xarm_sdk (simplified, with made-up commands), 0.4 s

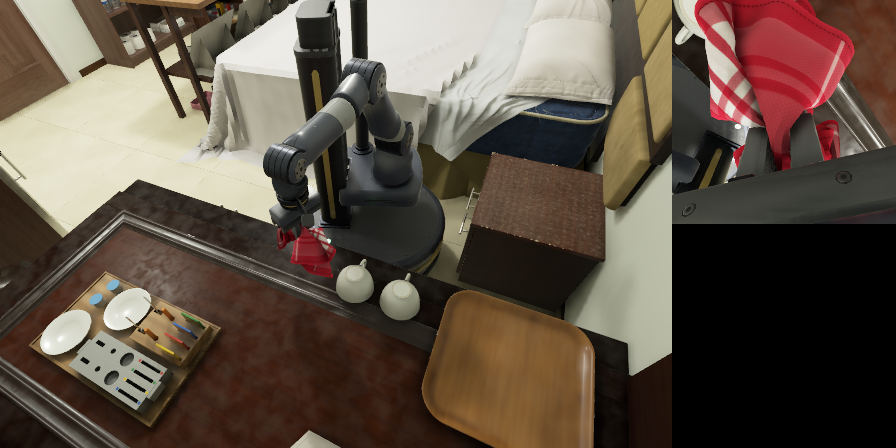R -160 -505 338, 0 0 -100, -66 -75 0, 11. Base. Camera 33 -1028 996, -13 64 -75, 99 11 -8
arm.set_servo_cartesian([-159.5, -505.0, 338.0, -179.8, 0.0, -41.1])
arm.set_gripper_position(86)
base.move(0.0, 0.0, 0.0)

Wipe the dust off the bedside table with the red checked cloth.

arm.set_servo_cartesian([-159.7, -504.9, 338.1, -179.8, 0.0, -41.1])
arm.set_gripper_position(45)
base.move(-0.1, 0.0, 0.0)
